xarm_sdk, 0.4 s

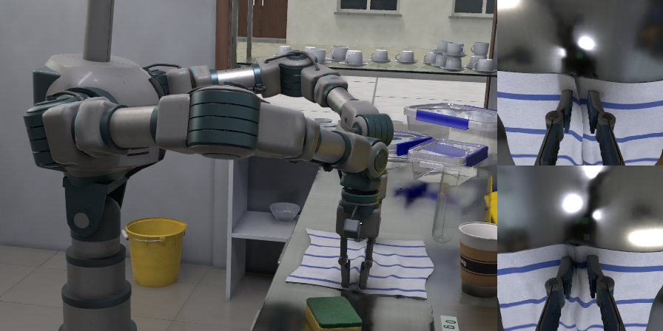R 534 -129 16, 0 0 -100, -100 4 0, 17. L 544 118 16, 0 0 -100, 100 -3 0, 18. Base. Camera 565 -1333 501, -18 96 -24, 98 19 3
right.set_servo_cartesian([534.1, -129.3, 16.5, 179.9, -0.1, -92.3])
right.set_gripper_position(153)
left.set_servo_cartesian([543.5, 117.5, 16.5, -179.9, -0.2, 88.0])
left.set_gripper_position(158)
base.move(0.0, 0.0, 0.0)

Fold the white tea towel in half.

right.set_servo_cartesian([534.4, -126.8, 12.6, 179.9, -0.1, -92.2])
right.set_gripper_position(39)
left.set_servo_cartesian([543.8, 121.2, 13.1, -179.9, 0.0, 88.1])
left.set_gripper_position(46)
base.move(0.1, -0.1, 0.0)
